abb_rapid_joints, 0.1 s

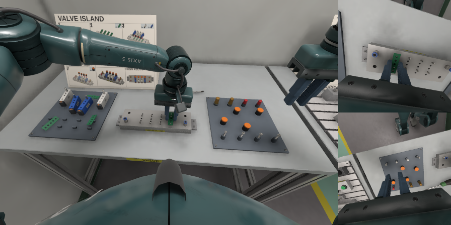R joints 138 68 -121 119 -69 95 -129, 363 -306 192, 0 0 -100, 7 100 0, 20. L joints 100 9 -108 89 -80 77 -107, 439 -7 39, 0 6 -100, 7 100 6, 17. Torso joints 358. Base. Head 0 48. Camera 108 0 429, 67 0 -74, 0 -100 0
T_ROB_R: MoveAbsJ [137.5,68.3,-120.6,118.7,-68.9,94.9,-129.4], vmax, fine, tool0;
T_ROB_R: g_MoveTo 19.7;
T_ROB_L: MoveAbsJ [100.2,8.9,-108.1,89.0,-79.8,77.2,-106.8], vmax, fine, tool0;
T_ROB_L: g_MoveTo 17.0;
Set_torso [358.4];
Set_base [0.0,0.0,0.0];
Set_head [0.0,48.0];

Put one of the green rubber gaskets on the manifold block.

T_ROB_L: MoveAbsJ [100.0,9.1,-108.3,89.3,-80.1,77.0,-106.7], vmax, fine, tool0;
T_ROB_L: g_MoveTo 12.2;
Set_base [0.0,0.1,0.0];
